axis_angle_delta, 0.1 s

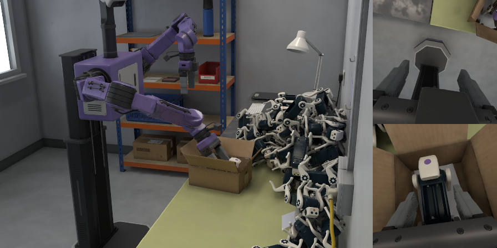R 602 -197 824, 61 -9 -79, -14 -99 0, 68. L 398 16 1068, 0 0 -100, 0 -100 0, 94. Camera 985 -1773 1512, -30 90 -31, 95 31 -3

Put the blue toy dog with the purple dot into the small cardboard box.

right position: -1.9 0.3 2.8; rotation: 0.01 0.02 -1.00 0.5; gripper: 7.3
left position: 0.0 0.0 0.0
